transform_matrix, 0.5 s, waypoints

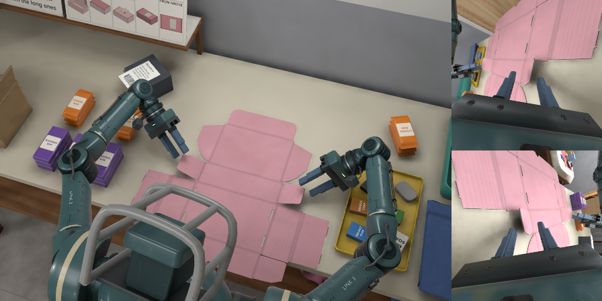R 520 -191 52, -41 70 -58, 1 64 77, 44. L 521 198 52, -43 -70 -58, 1 64 -77, 44. Base. Camera -224 -235 1305, 52 20 -83, 32 -95 -3
right matrix: -0.910 0.007 -0.415 0.520 -0.316 0.637 0.703 -0.191 0.269 0.770 -0.578 0.052; gripper: 0.044
left matrix: -0.903 0.005 -0.430 0.521 0.335 0.636 -0.695 0.198 0.270 -0.772 -0.576 0.052; gripper: 0.044
base: 0.000 0.000 0.000

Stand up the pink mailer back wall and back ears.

right matrix: -0.910 0.006 -0.415 0.511 -0.319 0.632 0.706 -0.153 0.267 0.775 -0.573 0.034; gripper: 0.029
left matrix: -0.903 0.005 -0.429 0.514 0.336 0.633 -0.698 0.162 0.268 -0.774 -0.574 0.033; gripper: 0.029
